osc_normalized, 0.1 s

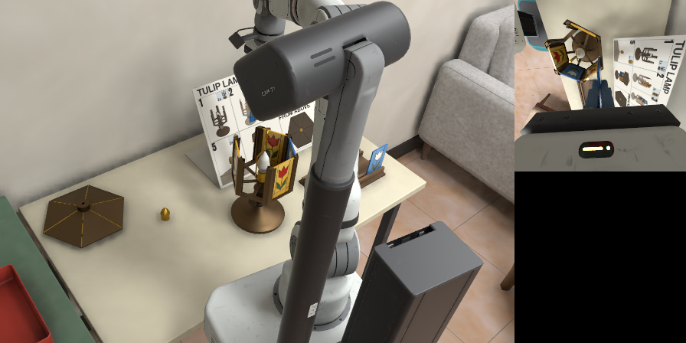R 505 -102 1116, 0 0 -100, 98 18 0, 4. Base. Camera -428 477 1826, 63 -40 -67, -47 -88 8

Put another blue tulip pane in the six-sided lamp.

[0.001, 0.059, -0.040, 0.000, 0.000, 0.000, 0.93, 0.000, 0.000, 0.000]
